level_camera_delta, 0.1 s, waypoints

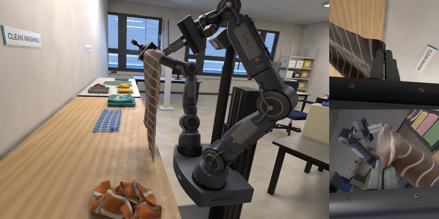R -69 -13 982, 27 5 -96, -60 79 -13, 2. L 8 -19 663, -80 58 19, -60 -79 -12, 2. Base. Camera 1318, 2 28 96, 100 -7 0

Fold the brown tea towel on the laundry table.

R499500501500500502498 L499500499500499501498 B500501500
